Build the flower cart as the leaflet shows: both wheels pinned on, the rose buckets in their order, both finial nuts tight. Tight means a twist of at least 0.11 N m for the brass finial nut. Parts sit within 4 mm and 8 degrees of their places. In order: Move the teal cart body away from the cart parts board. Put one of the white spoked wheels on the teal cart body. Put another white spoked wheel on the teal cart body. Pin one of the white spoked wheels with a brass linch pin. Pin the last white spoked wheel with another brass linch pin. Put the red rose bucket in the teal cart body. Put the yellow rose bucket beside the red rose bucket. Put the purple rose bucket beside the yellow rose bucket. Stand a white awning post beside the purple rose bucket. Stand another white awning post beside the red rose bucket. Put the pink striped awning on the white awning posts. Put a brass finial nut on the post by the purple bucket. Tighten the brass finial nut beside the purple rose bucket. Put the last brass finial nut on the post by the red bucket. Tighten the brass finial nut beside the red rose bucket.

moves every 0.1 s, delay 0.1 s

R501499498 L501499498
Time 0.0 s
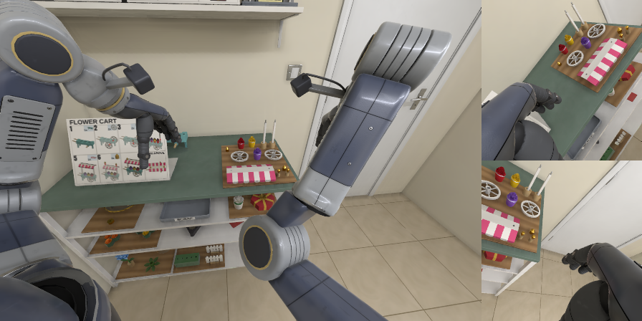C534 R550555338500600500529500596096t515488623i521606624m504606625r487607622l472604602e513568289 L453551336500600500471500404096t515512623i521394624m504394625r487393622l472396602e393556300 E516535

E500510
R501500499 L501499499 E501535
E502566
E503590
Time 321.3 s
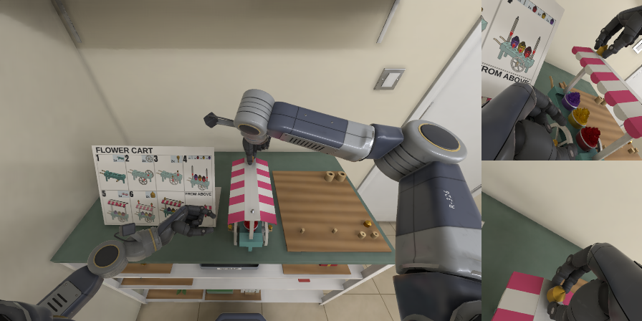C541 R508588354500600500520500598019t515529625i524565625m506563625r490543556l478542551e579548310 L477614312597526498497500400014t515474624i515432626m507456574r490460566l478460559e388603220 E500541

Rr500498506l501498506
Rr500499504l500499503
Rl500500503
R500499499r500500502l500500502
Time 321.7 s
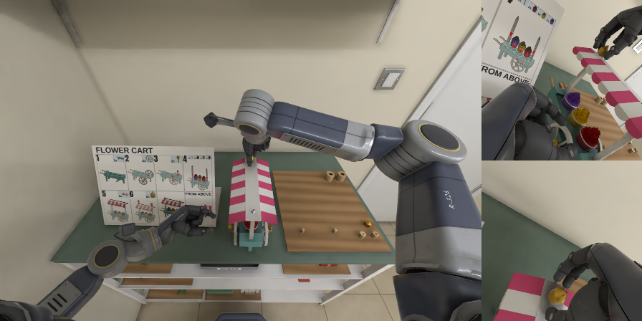C541 R508588354500600500520500598033t515523625i524571625m506571625r490541562l479540556e579548310 L477614312597526498497500400014t515474624i515432626m507456574r490460566l478460559e388603220 E500541

R500498499500499500500r500500502
R501498499500493500500r500500502e506498497
R501499499501486500500r500500502l500500501
R501499499501478500500
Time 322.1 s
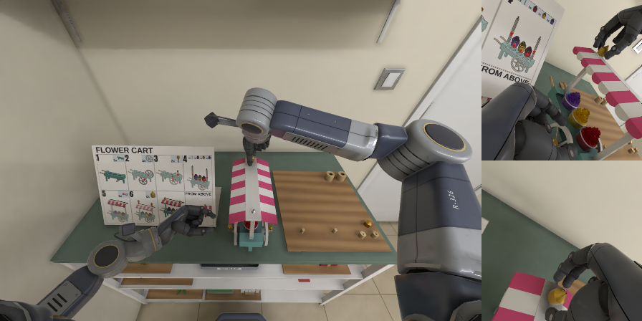C541 R508587355500600500512500599034t515522625i524571625m506571625r490541564l478540558e580547310 L477614312597526498498500400014t515474624i515432626m507456574r490460566l478460559e388603220 E500541

R501499499500471500500r500499502l501499501
R501500499500468500500e522514491
R501500499500468500500
R501499499500468500500
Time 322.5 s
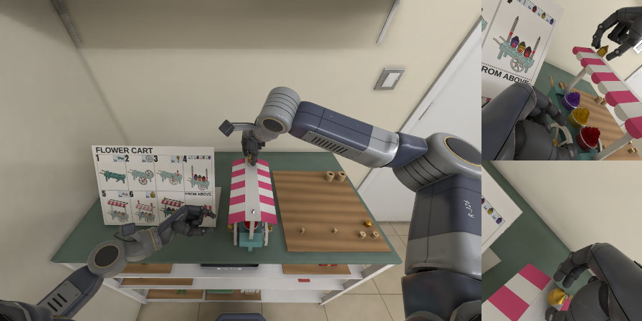C541 R507588354501600500469500595034t515522625i524571625m506571625r490540566l479539559e588552306 L477614312597526498497500400014t515474624i515432626m507456574r490460566l478460559e388603220 E500541

R501499499500468500500
R502500499500468500500e507515496
R501500499500468500500
R501499499500468501500
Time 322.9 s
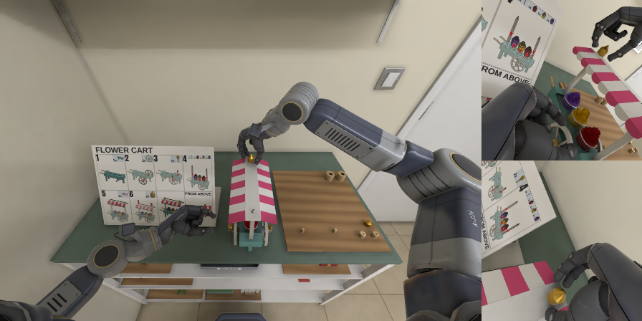C541 R508587354501600500428500569034t515522625i524571625m506571625r490540566l479539559e593559304 L477614313597526498498500400014t515474624i515432626m507456574r490460566l478460559e388603220 E500541

R500499498500468500500
R500500499500468500500
R500500499500468500500e484505509
R501500499500468500500
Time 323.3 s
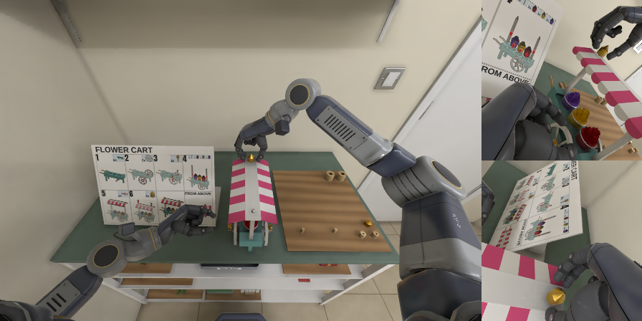C541 R508587354500600500404500527034t515522625i524571625m506571625r490540566l479539559e590565306 L477614312597526498498500400014t515474624i515432626m507456574r490460566l478460559e387603220 E500541

R501500499501468500500
R500500499501468500500
R500499499500468499500
R500499499500468499500e470488511
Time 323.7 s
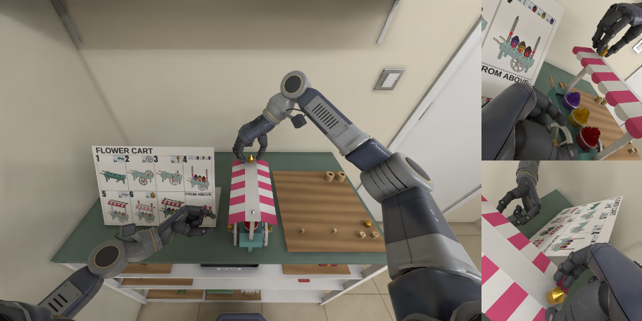C541 R508588354500600500402500478034t515522625i524571625m506571625r490540566l479539559e581566310 L477614312597526498498500400014t515474624i515432626m507456574r490460566l478460559e388603220 E500541

R500499499500469500500
R501499499500475500500
R501500499501482500500
R501500498501490500500
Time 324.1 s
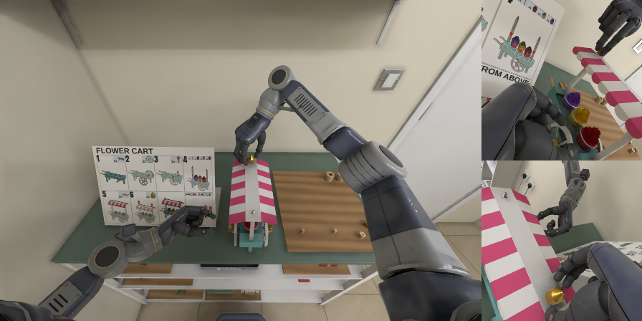C541 R508588354500600500420500440034t515522625i524571625m506571625r490540566l479539559e569562315 L477615312597526498497500400014t515474624i515432626m507456574r490460566l478460559e388603220 E500541

R501501498
hold
R501500499
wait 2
R501500499t500506500i500495500m500496501
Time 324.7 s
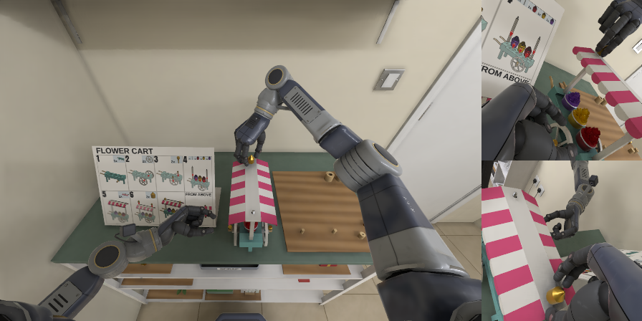C541 R508588354500600500423500436034t515522625i524571625m506571625r490540566l479539559e566562315 L477615312597526498497500400014t515474624i515432626m507456574r490460566l478460559e388603220 E500541

R502500499
Rt500506500i500495500m500495500
Rt500505500i500495500m500494500
R501499499t500505500i500495500m500494500
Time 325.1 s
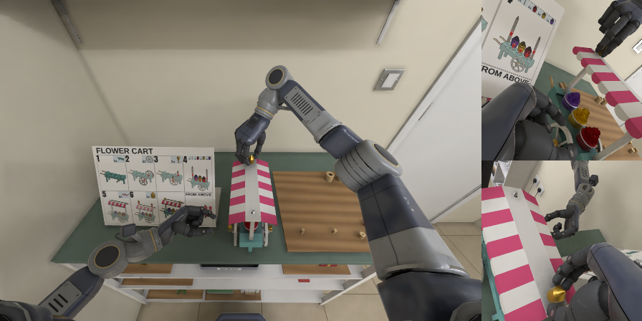C541 R508588354500600500423500436022t515528625i524566625m506566625r490540566l479539559e566562315 L477615312597526498497500400014t515474624i515432626m507456574r490460566l478460559e388603220 E500541

Rt500505500i500495500m500495500
Rt500505500i500495500m500494500
Rt500500499i500499500m500494500
Rt500503499i500498499m500499499
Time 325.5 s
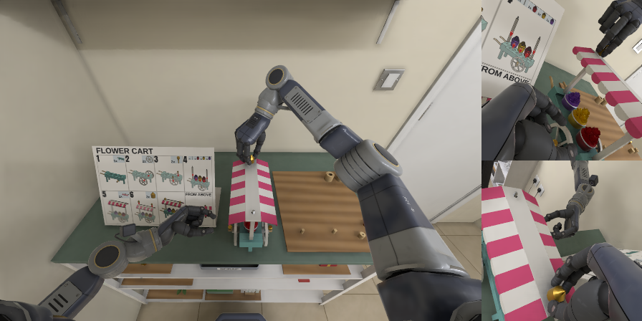C541 R508588354500600500423500436014t515532625i524562626m506560626r490540566l479539559e566562315 L477615312597526498497500400014t515474624i515432626m507456574r490460566l478460559e388603220 E500541

Rt501509498i499496499m500498498r500501499l500500499
Rt501512497i499496499r500500497l500500497
Rt501509498
Rt501509497i499495498m500496498r500500497l501500497
Rr500500497l501501497
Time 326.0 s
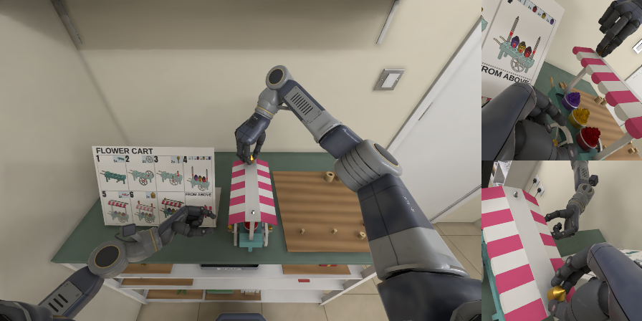C541 R508588354500600500423500436013t515533625i524562626m506560626r490540564l479539557e566562315 L477615312597526498497500400014t515474624i515432626m507456574r490460566l478460559e388603220 E500541

R501500499500501500500i499494498r500500497
R501499499500504500500r500500497l500500498
R501499498500508500500t501510497r500500497l500500498
R501500498500513500500l500500498
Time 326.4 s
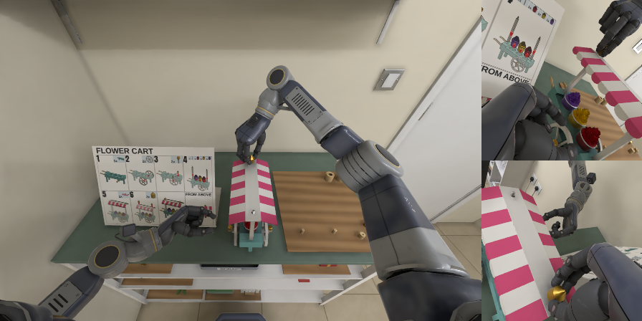C541 R508588354500600500420500439012t515533624i524561625m506560625r490540560l479540554e567562315 L477615312597526498497500400014t515474624i515432626m507456574r490460566l478460559e388603220 E500541

R501500499500517500500r500501498l500501498e519504495
R501499499500519500500m500496498
R501499499500519500500t502511497m500495498r499501498
R500500499500519500500t502512497i499494498r499501499l500501499
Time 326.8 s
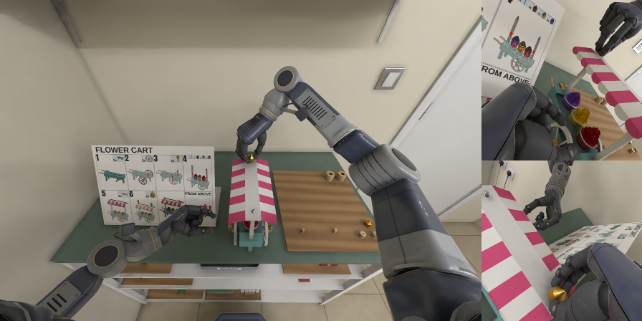C541 R508588354500600500407500462012t514533624i524561625m506560625r491541558l479540552e574563313 L477614312597526498498500400014t515474624i515432626m507456574r490460566l478460559e388603220 E500541

R501500498501519500500
R501500498501518501500r500502499
R501500498500518501500e516502493
R501500499500519500500
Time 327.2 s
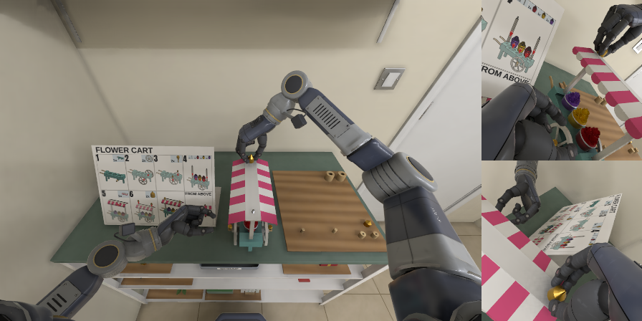C541 R508588354500600501401500486012t514533624i524561625m506560625r490542557l479541551e582566310 L477614312597526498497500400014t515474624i515432626m507456574r490460566l478460559e388603220 E500541

R501500499500519500500
R501499499500519500500
R501499499500519500500
R501500499500518500500
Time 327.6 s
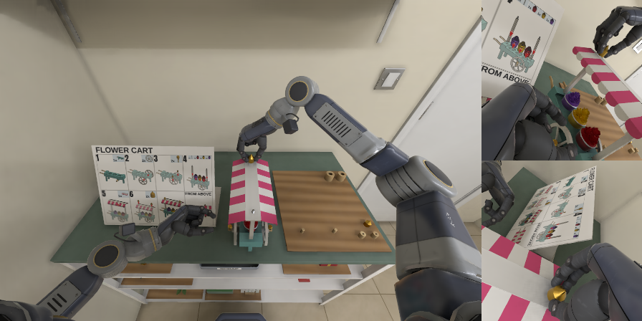C541 R508588354500600500402500519012t514533624i524561625m506560625r490543556l479541551e588566307 L477614312597526497497500400014t515474624i515432626m507456574r490460566l478460559e388603220 E500541

R501500499500518500500e510495494
R500499499501519500500
R500500499501519500500
R501500499500519500500
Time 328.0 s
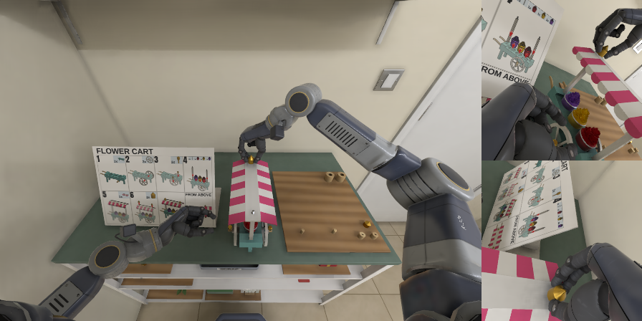C541 R508589354500600500411500546012t514533624i524561625m506560625r490543556l479541551e592565305 L477615312597526497497500400014t515474624i515432626m507456574r490460566l478460559e388604220 E500541

R501500499500519500500e505490497
R501500499500519500500
R501500499500518500500
R500500499500518500500
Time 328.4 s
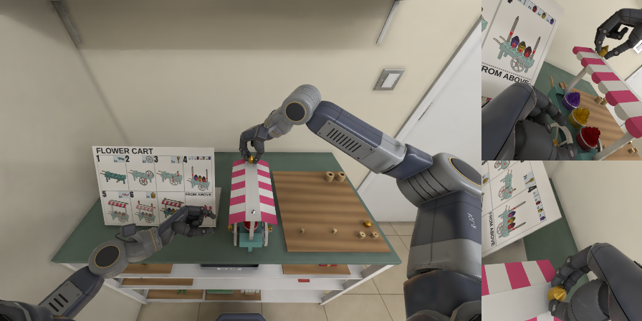C541 R508589354500600500428500570012t514533624i524561625m506560625r490543556l479541551e594561304 L477615313597526498497500400014t515474624i515432626m507456574r490460566l478460559e388604220 E500541

R500499498500519500500
R500499498500519500500e497486501
R500499499500519500500
R500499499500519500500
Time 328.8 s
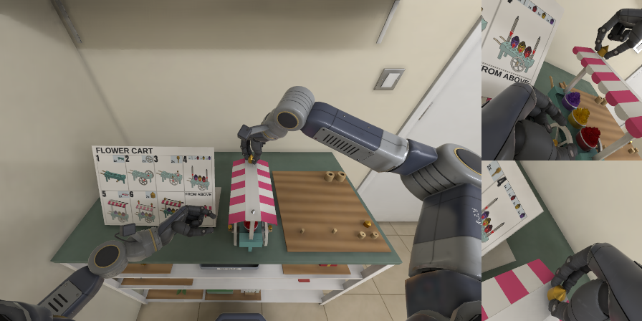C541 R508588354500600500451500587012t514533624i524561625m506560625r490543556l479541551e593556304 L477614313597526498497500400014t515474624i515432626m507456574r490460566l478460559e388603220 E500541

R500499499500519500500t503512496i499493498l500501500
R500499498500519500500
R501499498500518500500
R501499499500518500500e489489504
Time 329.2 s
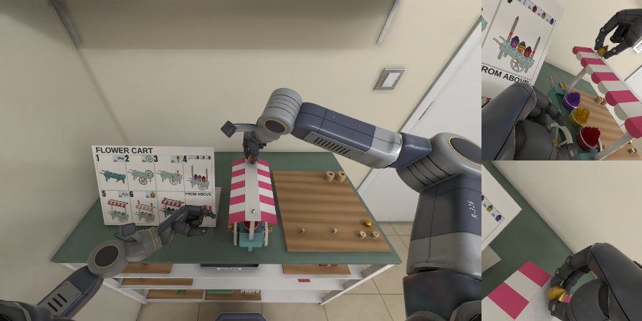C541 R508588354500600500478500598012t515533624i524561625m506560625r490543556l478542551e590551306 L477614312597526498497500400014t515474624i515432626m507456574r490460566l478460559e388603220 E500541

R501500499500519500500
R501500499500519500500
R501500499500518500500
R501500499500515499500
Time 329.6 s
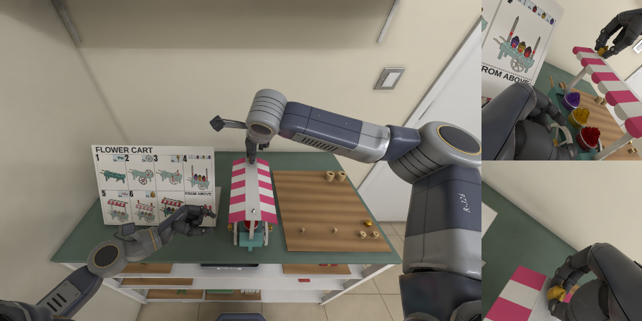C541 R509588354500600500506500600012t515533624i524561625m506560625r490543556l478542551e584547308 L477614313597526498498500400014t515474624i515432626m507456574r490460566l478460559e388603220 E500541

R500500499500510499500
R500500499500505500500
hold
hold
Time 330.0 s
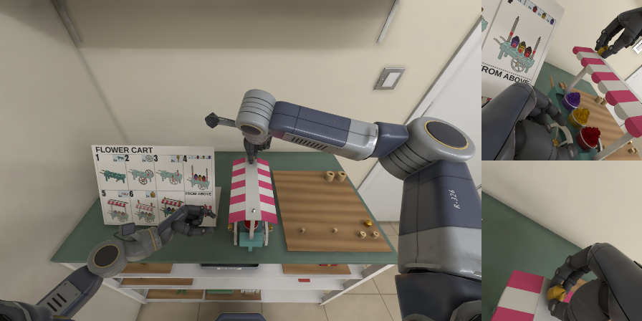C541 R508588354500600500519500598012t515534624i524561625m506560625r490543556l478542551e580546310 L477614313597526498497500400014t515474624i515432626m507456574r490460566l478460559e388603220 E500541

R501500499500500500500t502509498i499495499m500496499
Rt501503499i500498499m500499499
Rt500499500i500501500m500501500
Rt500498500i500502500m500502500
Rt500497500i500504500m500504500
Rt500496500i500504500m500505500
Rt500492500i500508500m500509500r500499502l500498503
Rt500493500i499506500r500498506l500499503
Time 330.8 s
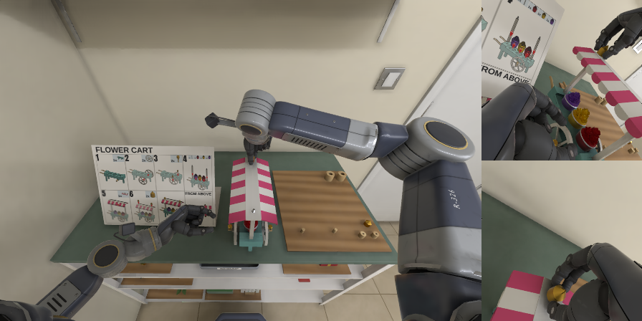C541 R508588354500600500520500598020t515529624i525565625m507564625r490543556l478542551e580546310 L477614313597526498498500400014t515474624i515432626m507456574r490460566l478460559e388603220 E500541

Rm500505500r500499504l501498506
Rr500499503l500499503
Rr500500502
R499498500l500500502
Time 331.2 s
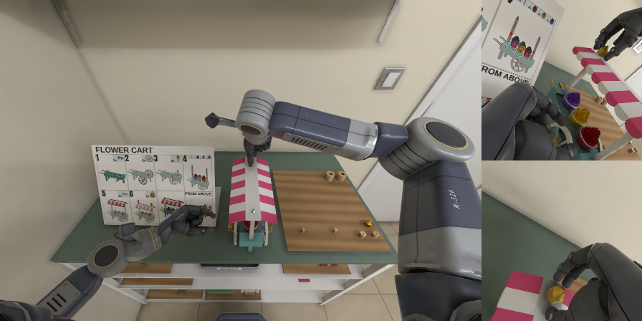C541 R508588354500600500520500598033t515523624i524571625m507571625r490541561l478540556e580546310 L477614312597526498497500400014t515474624i515432626m507456574r490460566l478460559e388603220 E500541

R498497501500499500500r500500502
R499498500500493500500r500500502e505498498
R500499499500486500500r500500502l500500502
R502499498500478500500r500500502
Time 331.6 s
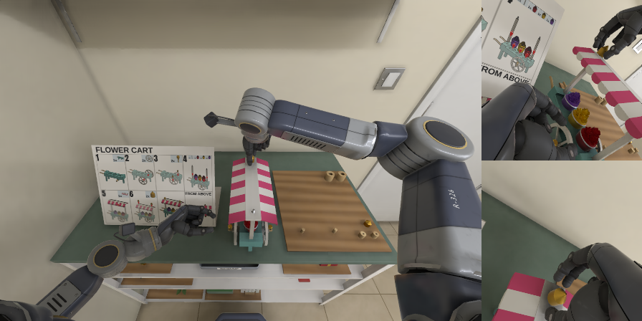C541 R508588355500600500515500599033t515523624i524571625m507571625r490541563l478540558e580546309 L477614312597526498497500400014t515474624i515432626m507456574r490460566l478460559e388603220 E500541

R502500499500471501500
R502499500500468501500r500499501l501499501e523514490
R501499499500468500500
R500499499501468500500
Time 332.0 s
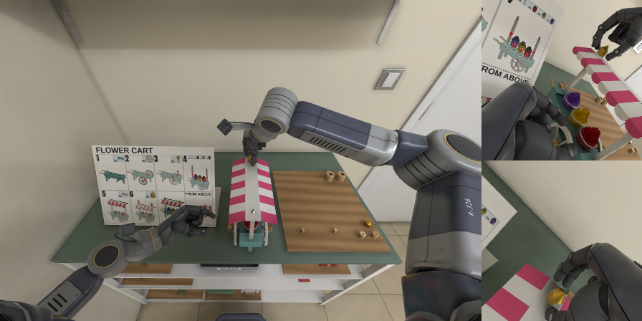C541 R508587355500600500475500597033t515523624i524571625m507571625r490541565l478539560e589550306 L477614313597526498498500400014t515474624i515432626m507456574r490460566l478460559e388603220 E500541

R500499499501468501500
R501499499500468500500e507517497
R501500499500468500500
R501500499500468500500
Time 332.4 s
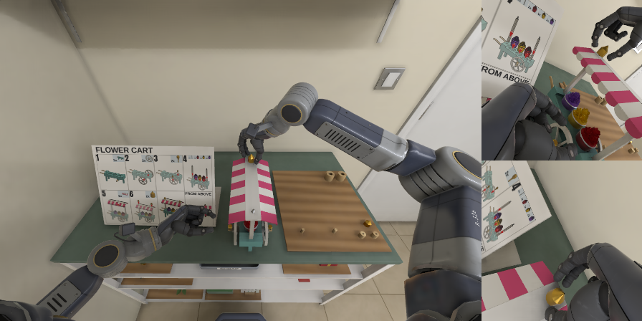C541 R508587355500600500432500573033t515523624i524571625m507571625r490540566l479539560e594558304 L477614312597526498497500400014t515474624i515432626m507456574r490460566l478460559e388603220 E500541

R501500499500468500500
R500500499500468500500e488510507
R500500498500468500500
R501499499501468500500
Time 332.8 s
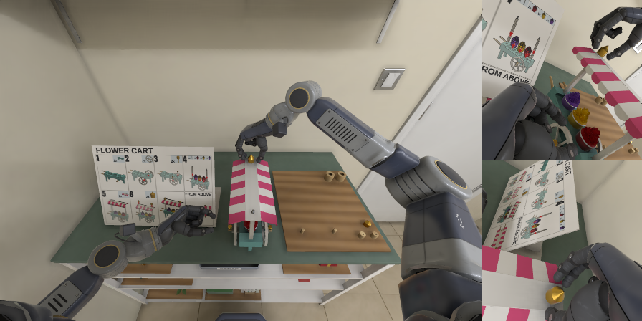C541 R508588355500600500406500533033t515523624i524571625m507571625r490540566l479539560e591565306 L477615312597526498498500400014t515474624i515432626m507456574r490460566l478460559e388603220 E500541

R500499499500468500500
R500500499500468499500e475494512
R500500499501468499500
R501499499500468500500
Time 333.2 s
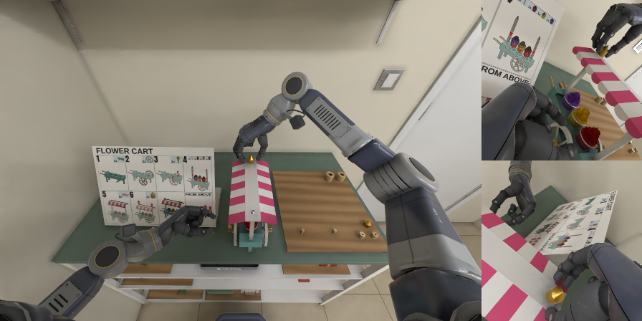C541 R508588355500600500401500484033t515523624i524571625m507571625r490540566l479539560e581565310 L477615312597526498498500400014t515474624i515432626m507456574r490460566l478460559e388603220 E500541

R501499498500469500500
R500500499500475500500
R500499499500482500500
R501500499500490499500
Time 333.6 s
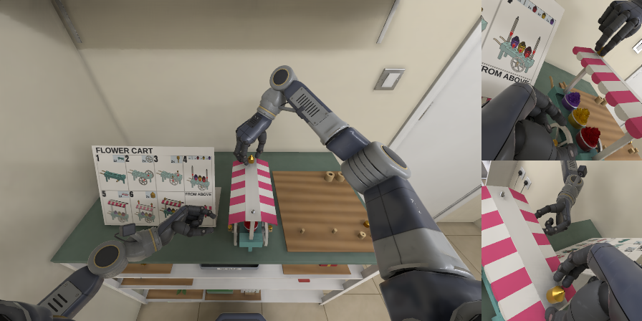C541 R508588354500600500416500446033t515523624i524571625m507571625r490540566l479539560e569562315 L477614312597526498498500400014t515474624i515432626m507456574r490460566l478460559e388603220 E500541

hold
R501500499501500500500
hold
hold
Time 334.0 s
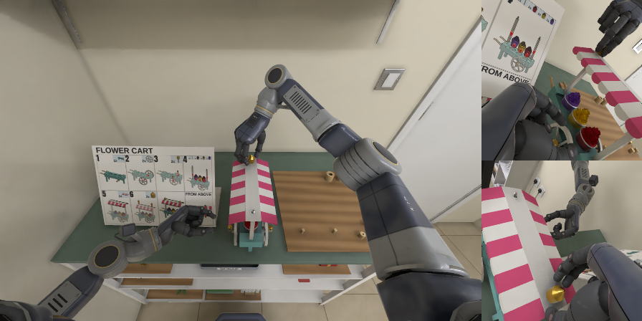C541 R508588355500600500423500436033t515523624i524571625m507571625r490540566l479539560e566561315 L477614312597526498497500400014t515474624i515432626m507456574r490460566l478460559e388603220 E500541

hold
R502500497t500505500i500495500m500495500
R502501496
Rt500505500i500495500m500495500
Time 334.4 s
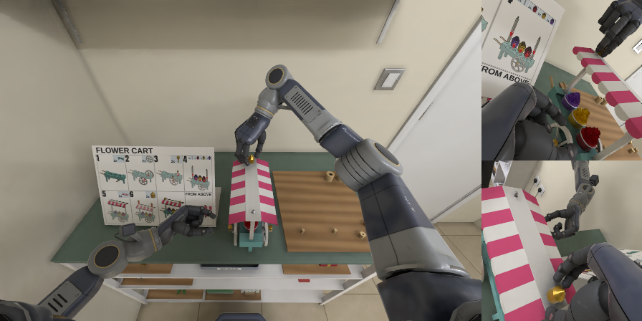C541 R508588354500600500423500436029t515525624i524569625m507569625r490540566l479539560e566561315 L477614312597526498497500400014t515474624i515432626m507456574r490460566l478460559e388603220 E500541

Rt500504500i500495500m500495500
Rt500504500i500495500m500495500
Rt500504500i500495500m500495500
Rt500504500i500495500m500495500
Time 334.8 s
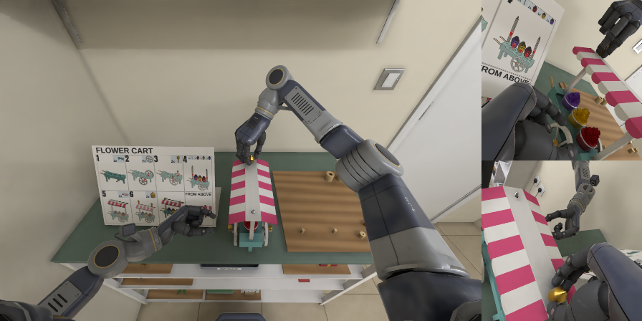C541 R508588354500600500423500436018t515529624i524563625m507563625r490540566l479539560e567562315 L477614312597526498497500400014t515474624i515432626m507456574r490460566l478460559e388603220 E500541

Rt499500500i500495500m500499500
Ri500494500
Rt500505499i500499499m500498499
Rt501510497i499498498m499495498r500501498l500501498
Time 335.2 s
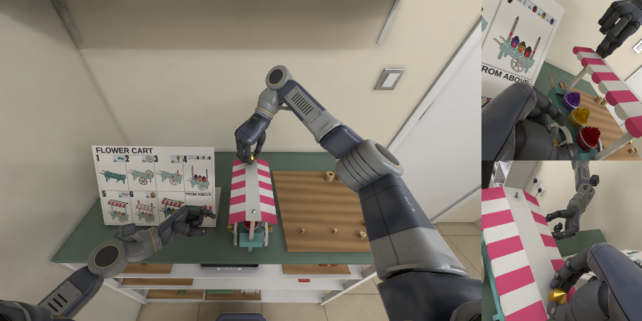C541 R508588354500600500423500436015t515529625i524558626m507561626r490540566l479539560e567561315 L477614312597526498497500400014t515474624i515432626m507456574r490460566l478460559e388603220 E500541

Rt501510498i499499499m500496499r500500497l501500497
Rt501509498i499497499r500500497
Ri499496499m500495498r500500497l500500497
R501499499500501500500r500500497l500500497
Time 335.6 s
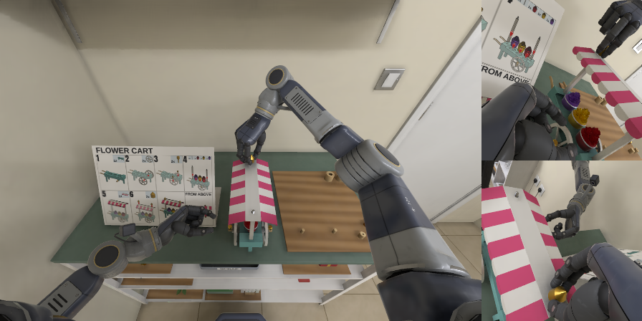C541 R508588354500600500423500436013t515532624i524560626m507561626r490540563l479539557e567562315 L477614312597526498497500400014t515474624i515432626m507456574r490460566l478460559e388603220 E500541

R501499499500504500500r500500497
R501499498500508500500t501509497r500500497l501501498e510500498
R501499498500513500500r500501497l500501498
R501499499500517500500
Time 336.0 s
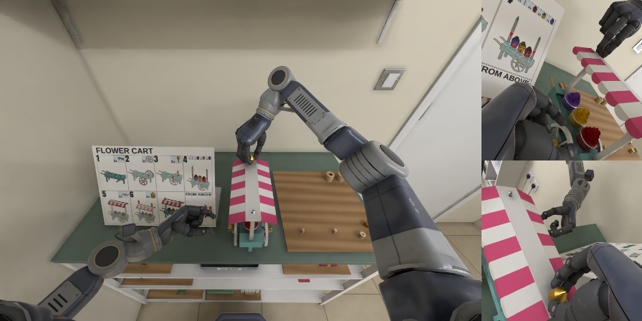C541 R508589354500600500418500443013t515532624i524559625m506561625r490540559l479540554e569562314 L477615312597526497497500400014t515474624i515432626m507456574r490460566l478460559e388603220 E500541

R501499499500519501500i499495499m500494498r500501498l500501498
R501499499500519501500
R501499498500519500500t501510498r499501499e519503493
R501499498500519500500i499496498l500501499
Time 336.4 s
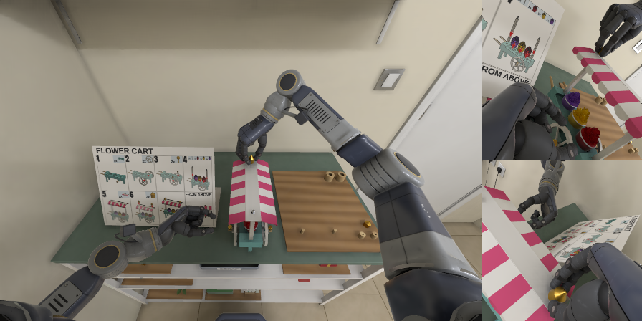C541 R508589354500600500405500469012t515532624i524559626m507560625r490541557l479541552e577565312 L477615312597526498497500400014t515474624i515432626m507456574r490460566l478460559e388603220 E500541

R501499499501519500500
R501499499501519500500t502510497r500501499
R501500498500518500500
R501499499500518501500t502510497r500501499e514499493
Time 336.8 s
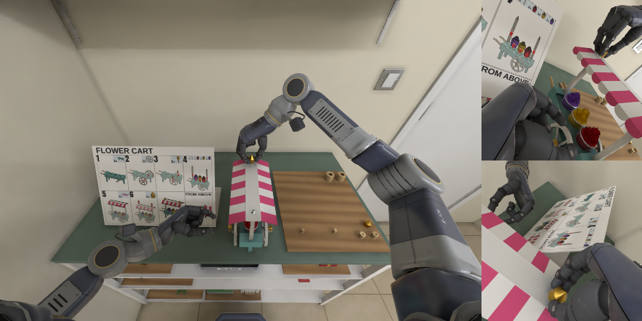C541 R508588354501600500400501497012t515532625i523559625m507560626r490542556l478542551e584566309 L477614312597526498497500400014t515474624i515432626m507456574r490460566l478460559e388603220 E500541

R501499499500519501500
R501499499500519500500i499495498m499494497
R501499498500518500500t502511497
R501499498500518500500
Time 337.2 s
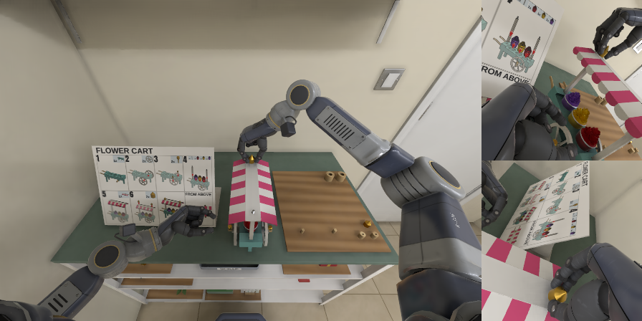C541 R508588354500600500403500526012t515532624i523559625m506560625r490543556l478542551e590566306 L477614312597526498497500400014t515474624i515432626m507456574r490460566l478460559e388603220 E500541

R500499498500519500500
R500499498500519500500i499495499e509491495
R501499498500519500500t501511497
R501499499500519500500
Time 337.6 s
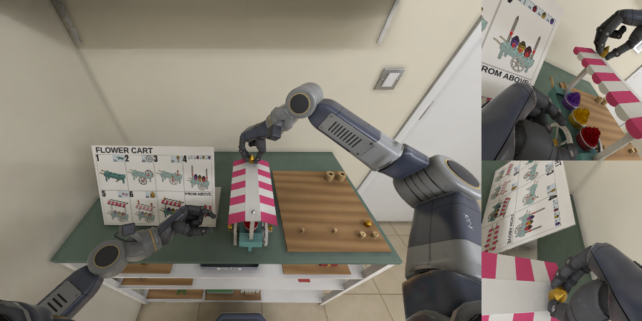C541 R508588354500600500415500552012t515532624i523559625m506560625r490543556l478542551e594562304 L477614312597526498498500400014t515474624i515432626m507456574r490460566l478460559e388603220 E500541

R500500499500519500500
R500500499501519500500
R501499499501518500500
R501499498500518500500e499487500
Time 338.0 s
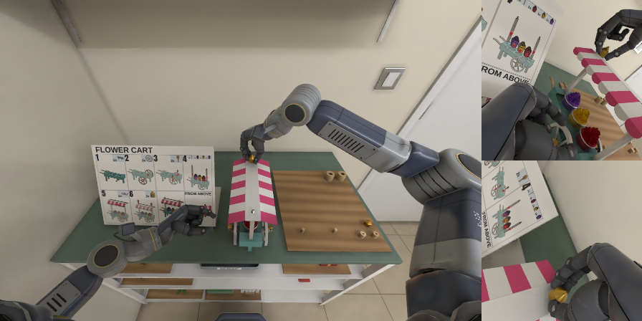C541 R508588354500600501433500575012t515532624i523559625m506560625r490543556l478542551e595558303 L477614312597526498497500400014t515474624i515432626m507456574r490460566l478460559e388603220 E500541

R501499498500519500500
R500500499500519500500
R500500499500519500500
R500500499500519500500
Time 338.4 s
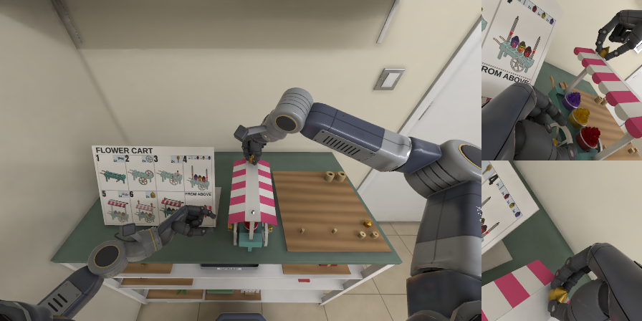C541 R508588354500600500457500590012t515532624i523559625m506560625r490543556l478542551e593554304 L477614312597526498497500400014t515474624i515432626m507456574r490460566l478460559e388603220 E500541

R501500499500519500500e490487504
R501500499500519500500
R501500499500519500500
R500500498500518500500
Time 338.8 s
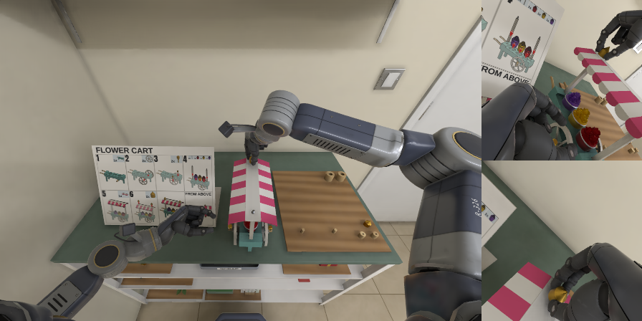C541 R509588354500600501482499598012t515532624i523559625m506560625r490543556l478542551e589549305 L477614313597526498498500400014t515474624i515432626m507456574r490460566l478460559e388603220 E500541

R501500499500518500500
R501499499500518500500e484491505
R501499499500515500500
R500500499500511500500
